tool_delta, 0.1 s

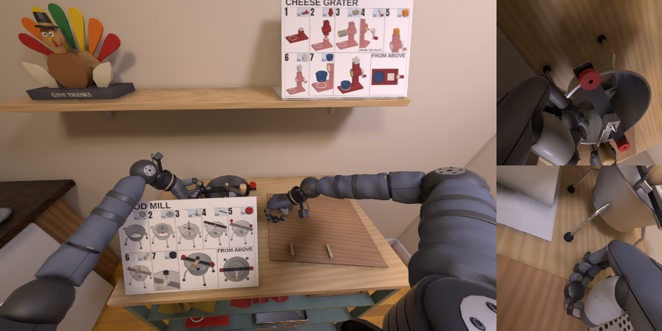R 114 593 439, 0 100 0, -96 0 28, 20, tips 16 27 124, 24 63 125, 6 61 125, -10 41 57, -21 41 52. L -155 443 463, 92 22 33, 24 -97 -2, 0, tips 21 -44 81, 17 -48 125, 6 -43 75, -10 -40 66, -22 -39 60. Base. Camera 642, 0 58 81, 100 0 0

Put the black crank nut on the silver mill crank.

R500500497500500500485t500513497i499495499m501493497r500500499l500501499 L500500500t500500500i500500500m500500501r500500501l500500500 B500500500
